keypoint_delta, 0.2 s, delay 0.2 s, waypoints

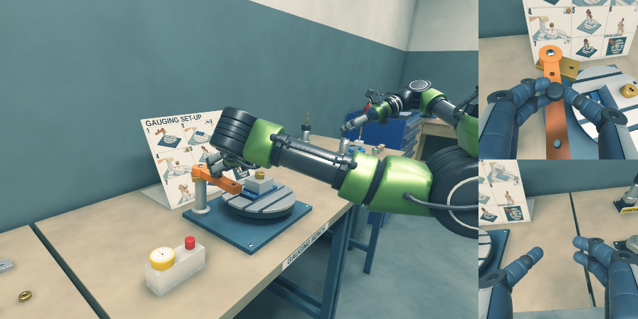R 404 186 994, -62 57 54, 65 0 76, 39, tips 0 -29 146, 12 27 146, -12 28 147. L -35 242 664, -41 60 68, 85 0 52, 13, tips 0 13 143, 12 -18 146, -12 -15 145. Base. Camera 427, 1 31 95, 100 -3 0

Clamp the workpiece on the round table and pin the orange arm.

R500499500497501497503502503t500500500i500500500m500500500 L531500528454499472481499478t500490496i500514495m500509497 B500500500
